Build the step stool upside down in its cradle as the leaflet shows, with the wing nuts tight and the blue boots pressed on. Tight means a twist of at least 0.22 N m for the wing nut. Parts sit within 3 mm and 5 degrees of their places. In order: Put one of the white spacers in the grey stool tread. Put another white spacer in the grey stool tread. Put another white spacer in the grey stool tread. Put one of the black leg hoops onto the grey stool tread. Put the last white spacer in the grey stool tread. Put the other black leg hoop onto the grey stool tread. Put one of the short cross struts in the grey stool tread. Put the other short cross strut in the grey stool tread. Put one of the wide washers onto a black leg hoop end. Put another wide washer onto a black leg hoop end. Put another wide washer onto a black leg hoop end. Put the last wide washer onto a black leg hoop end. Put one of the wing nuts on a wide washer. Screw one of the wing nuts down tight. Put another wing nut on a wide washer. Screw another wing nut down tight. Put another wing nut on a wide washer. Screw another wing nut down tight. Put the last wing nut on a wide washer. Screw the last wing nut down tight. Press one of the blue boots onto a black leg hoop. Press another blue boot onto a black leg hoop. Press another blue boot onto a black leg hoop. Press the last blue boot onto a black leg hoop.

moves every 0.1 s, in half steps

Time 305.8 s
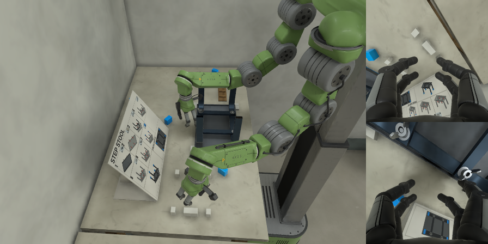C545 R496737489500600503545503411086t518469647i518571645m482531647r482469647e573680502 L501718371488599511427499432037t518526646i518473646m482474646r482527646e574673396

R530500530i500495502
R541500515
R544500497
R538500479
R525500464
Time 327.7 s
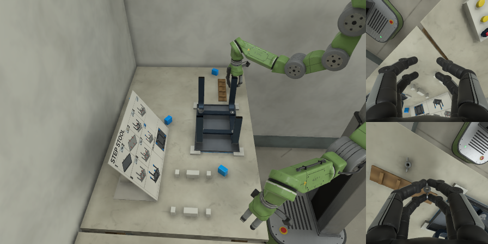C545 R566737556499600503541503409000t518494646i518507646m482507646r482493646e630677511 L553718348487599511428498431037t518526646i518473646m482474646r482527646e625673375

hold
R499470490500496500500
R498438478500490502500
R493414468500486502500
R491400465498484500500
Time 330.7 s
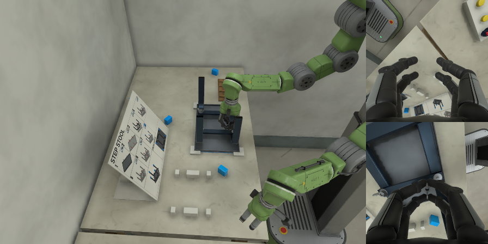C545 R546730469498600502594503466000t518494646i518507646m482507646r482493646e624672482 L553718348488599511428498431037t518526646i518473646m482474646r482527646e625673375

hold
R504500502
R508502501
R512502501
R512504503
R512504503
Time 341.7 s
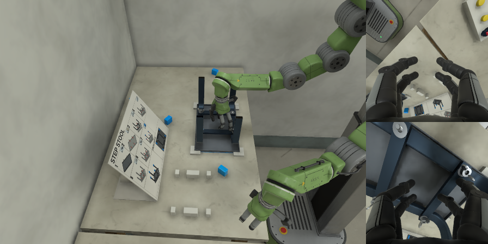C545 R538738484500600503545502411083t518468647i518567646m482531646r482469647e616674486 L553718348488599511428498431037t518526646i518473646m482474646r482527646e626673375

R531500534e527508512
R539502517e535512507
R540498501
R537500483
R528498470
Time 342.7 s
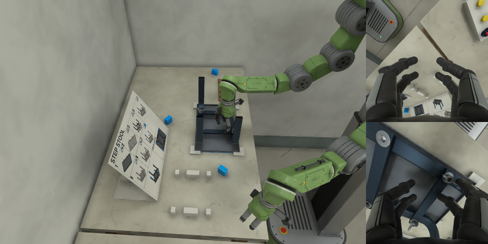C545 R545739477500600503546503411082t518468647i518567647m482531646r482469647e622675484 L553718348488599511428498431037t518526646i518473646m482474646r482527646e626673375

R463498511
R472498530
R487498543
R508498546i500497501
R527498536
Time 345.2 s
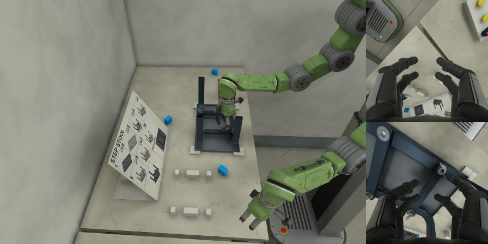C545 R543733473499600503547502412069t518477646i518562647m482523646r482477646e621674483 L553718348488599511428498431037t518526646i518473646m482474646r482527646e626673375

R524490478500484500500i500492499m500496500
R530496478500478500500i500489500m500496500
R537500483500474500500i500488500
R539498491500472500500i500488500
R536498499500472500500i500488500
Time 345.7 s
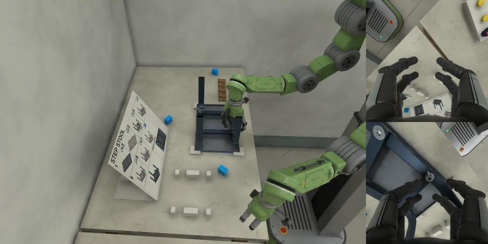C545 R552732468498600503565503424049t518481646i518546646m482519646r482480647e628675482 L553718348488599511428499431037t518526646i518473646m482474646r482527646e626673375

R529500506500476498500i500488500
R521500506500482498500i500488500
R513500507500488500500i500488500
R506500504500494500500i500488500
Ri500488500
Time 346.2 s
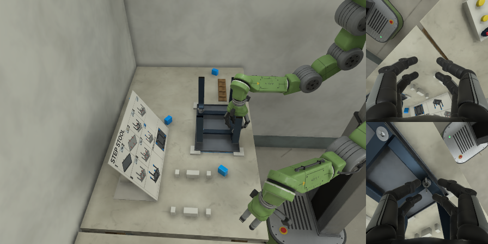C545 R555732469499600503574503433031t518481646i518528647m482519646r482480647e632676483 L553718348488599511428498431037t518526646i518473646m482474646r482527646e625673375

Rt500501500i500498500m500499500r500502500
Rt500507498i500495498m500491497r500509497
R502500502t501500500i500497500m500500501r500501500
R500508502500498500500t500498501i500496501r500498501
R500518504i500497501
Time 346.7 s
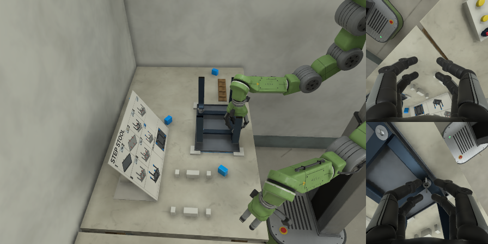C545 R555733469499600503575503434024t519481647i518522647m482518647r482483646e632676483 L553718348488599511428498431037t518526646i518473646m482474646r482527646e626673375

R500524502i500497500m500502500
R502522500r500499500
R502514500
R502508502
hold
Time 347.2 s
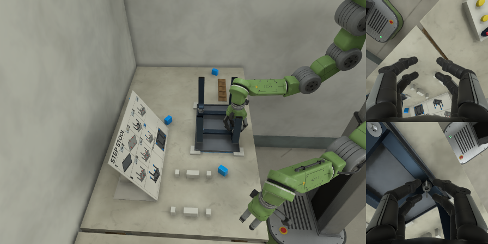C545 R555738469499600503575502434023t518481647i518519647m482519646r482481647e632678483 L553718348488599511428498431037t518526646i518473646m482474646r482527646e626673375

hold
hold
R502500502t500506500i500495500m500495500r500505500
hold
R502500502500502500500t500506500i500495500m500495500r500505500
R502500502t500506500i500495500m500495500r500506500
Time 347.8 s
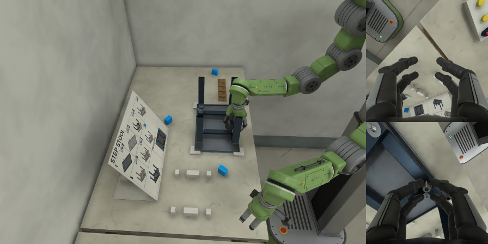C545 R555738469499600503574503433011t518487647i518514647m482514647r482486647e632678483 L553718348488599511428498431037t518526646i518473646m482474646r482527646e626673375

R502500502500502500500t500506500i500495500m500495500r500505500
R502500502500502500500t500506500i500495500m500495500r500506500
R502498502500504500500t500501500i500495500m500495500r500506500
R502498502498508500500t500500499i500495500m500495500r500506500
R502500500498516500500i500495500m500499500r500502500
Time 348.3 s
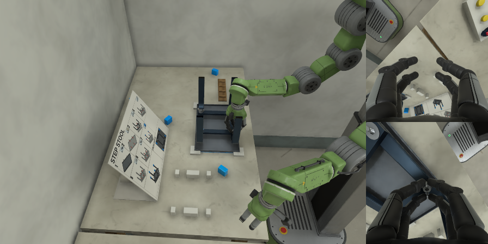C545 R555738469499600502571502429001t518490647i518508647m482509648r482493648e632678483 L553718348488599511428498431037t518526646i518473646m482474646r482527646e626673375

R502500500500528500500t500513494i500487493m500485492r500514492
R502498502500552500500t500524488i500475484m500471482r500528482
R500498502500574500500t500531482i500467475m500462473r500536473
R500496500500584500500
R502496500500582502500t500527483i500466476r500535475
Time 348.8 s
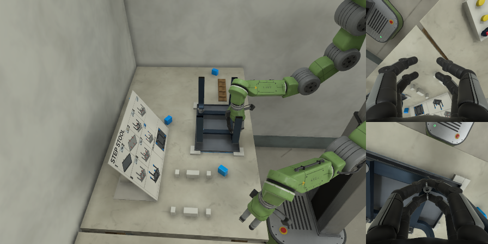C545 R555739470501600503521503402000t518494646i518506646m482507646r482495646e631679483 L553718349488599511428498431037t518526646i518473646m482474646r482527646e626673375

R502496500500568502500
R502496500500552500500
R502496498500544500500
R502496498500542502500
R502496498498542502500
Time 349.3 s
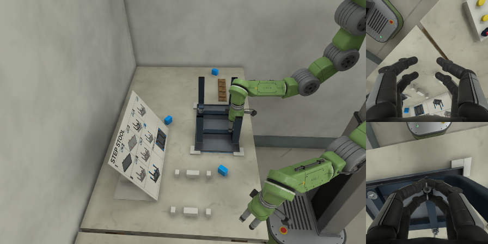C545 R556739470502600503475503403000t518494646i518506646m482507646r482495646e631681483 L553718349488599511428498431037t518526646i518473646m482474646r482527646e626673375

R502496498498542502500
R502496498500542500500
R500494498500542500500
R500494498500544502500
R500494498500544502500
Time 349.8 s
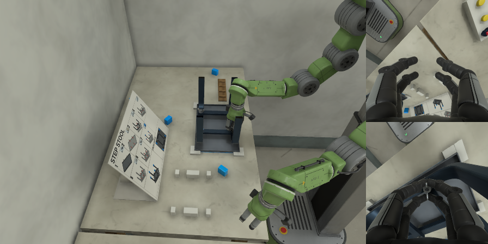C545 R556739470503600502442503418000t518493646i518506646m482507646r482495646e631681483 L553718349488599511428498431037t518526646i518473646m482474646r482527646e626673375

R500494496500542502500
R500494496500540502500
R500494496500538502500
R500494496500532502500
R500494496500520502500
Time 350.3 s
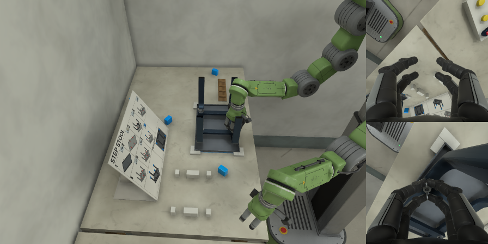C545 R557739470503600501416503445000t518493646i518506645m482507646r482495646e631682483 L553718349488599511428498431037t518526646i518473646m482474646r482527646e626673375

hold
hold
Rt500521488i500473484m500471482r500528483
Rt500507497i500490496m500489496r500510496
R500494498t500499500i500501500m500501500r500499500
R500494498t500499500i500501500m500501500
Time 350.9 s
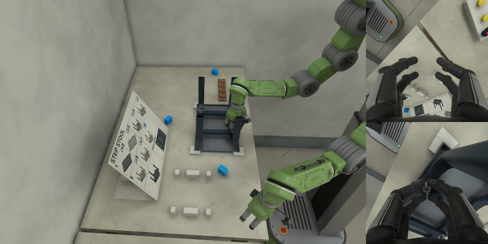C545 R556738470503600501415503447000t518491647i518507646m482508647r482492647e631682483 L553718349488599511428498431037t518526646i518473646m482474646r482527646e626673375

Rt500499499i500502499m500502499r500500499
R502494498t500499499i500502500m500502500r500500499
R502486500t500496499i500506500m500506500r500496499
R502478502t500491499i500510501m500510500r500489499
R502470502i500509501m500508500r500488499
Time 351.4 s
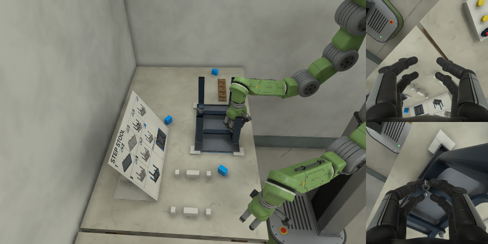C545 R556735469502600501416503446015t518483646i518514646m482515646r482484646e631682483 L553718348488599511428498431037t518526646i518473646m482474646r482527646e626673375

R504468500500494500500t500495500r500493500
R502478500500472500500t500499500i500503500r500498500
R502492502500448498500r500501501
R502500504500436498500i500501500e498486500
R502500504500434500500
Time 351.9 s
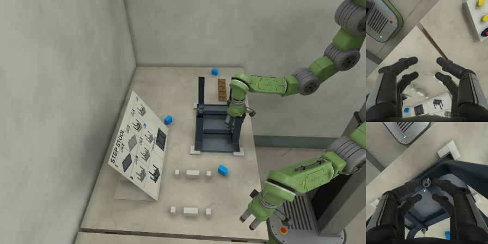C545 R556731470503600502442503419022t518480646i518519646m482519646r482480647e631679483 L553718348488599511428498431037t518526646i518473646m482474646r482527646e626673375

R504500502500434500500
R504500502500434500500
R502498502500434500500
R500496502498434500500
R502498502500434500500
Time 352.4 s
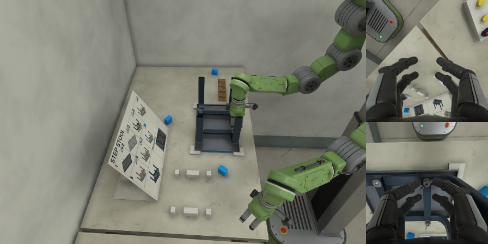C545 R555731470501600502499502400022t518480646i518519647m482519646r482481647e631678483 L553718348488599511428498431037t518526646i518473646m482474646r482527646e626673375

R502498502500434500500
R502500502500432500500
R502498500500434500500
R502500500500434500500
R502498500500434500500
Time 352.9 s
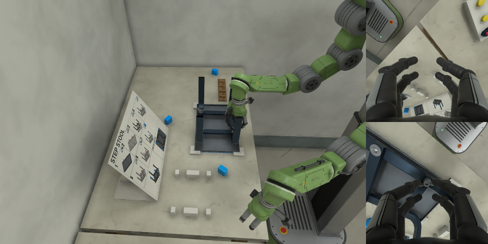C545 R555731469500600503557503418022t518480646i518519647m482519646r482481647e631676483 L553718348488599511428498431037t518526646i518473646m482474646r482527646e626673375

R502498502500434500500
R502500502500434500500
R500500502498434500500
R500498502498434500500e500486500
R500496502500432502500
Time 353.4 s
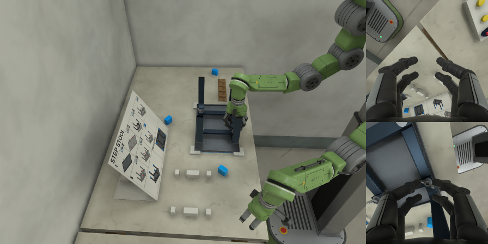C545 R554731469498600501594502465022t518480646i518519647m482519646r482481647e631674483 L553718348488599511428498431037t518526646i518473646m482474646r482527646e626673375

R504498502500432502500
R504500502500434500500
R504500502500434500500
R502498502500434500500
R504498500500434500500
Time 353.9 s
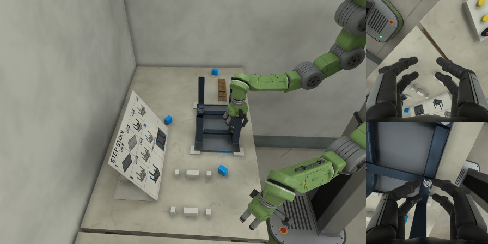C545 R554731468498600500597502526022t518480646i518519647m482519646r482481647e631671483 L553718348488599511428498431037t518526646i518473646m482474646r482527646e626673375

R502498502500434500500
R502500502500438500500
R502500502500462500500
R502500502500486500500
R502498502
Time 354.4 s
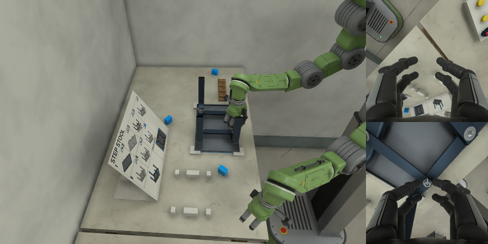C545 R555731468498600500581502558022t518480646i518519647m482519646r482481647e631670483 L553718348488599511428498431037t518526646i518473646m482474646r482527646e626673375

hold
R502500502
R504512500498502500500
R504522500498504502500
R502524500500504502500
R502520502
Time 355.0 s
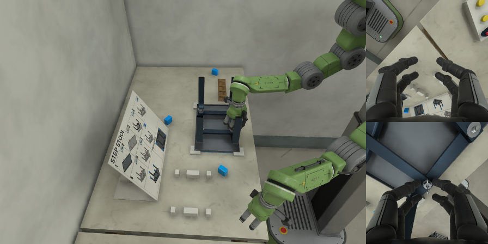C545 R555735467497600499582503557022t518480646i518519647m482519646r482481647e632672483 L553718348488599511428498431037t518526646i518473646m482474646r482527646e626673375

R502514502
R504508502
hold
hold
hold
R502500500t500504500i500495500m500496500r500505500
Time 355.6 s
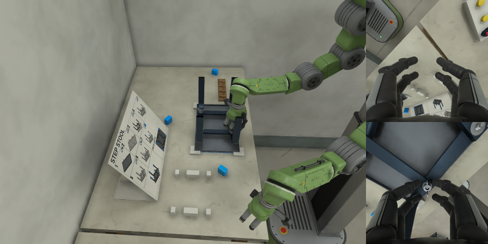C545 R555737467497600499583503556022t518480646i518519647m482519646r482481647e632672483 L553718348488599511428498431037t518526646i518473646m482474646r482527646e626673375

R502502500500502500500
Rt500504501i500495500m500496501r500506500
R500498502500502500500t500504501i500495500m500496500r500506500
R502500502t500504500i500495500m500495500r500506500
R502502502500502500500t500506500i500495500m500494500r500506500
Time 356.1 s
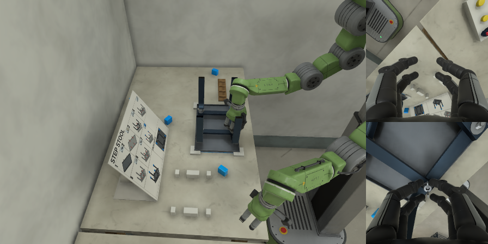C545 R555738467497600500583502555008t518487647i518511647m482513647r482489647e632673483 L553718348488599511428498431037t518526646i518473646m482474646r482527646e626673375

R502500502500504500500t500506500i500495500m500495500r500506500
R502498502500508500500t500505500i500495500m500495500r500505500
R502498502498516500500i500499499m500498499r500502499
R502498502498526500500t500510495i500485492m500484492r500515492
R502500502500536500500t500520488i500472483m500470482r500528482
